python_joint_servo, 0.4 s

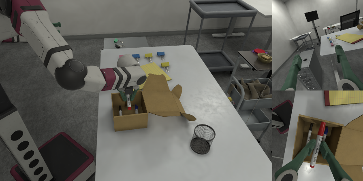R joints -17 60 84 -104 64 -61, 289 -438 882, 17 17 -97, 71 -71 0, 13. L joints -3 27 63 -45 55 -123, 456 296 953, 78 -62 -7, -63 -78 -4, 100. Torso joints 865. Camera -220 -889 1495, 60 48 -65, 63 -78 0
right.servo_j([-0.297, 1.053, 1.459, -1.818, 1.108, -1.065])
right.gripper.move(0.013)
left.servo_j([-0.048, 0.471, 1.091, -0.780, 0.969, -2.140])
left.gripper.move(0.100)
torso.move(0.865)

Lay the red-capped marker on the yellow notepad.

right.servo_j([-0.282, 1.050, 1.479, -1.835, 1.124, -1.039])
right.gripper.move(0.000)
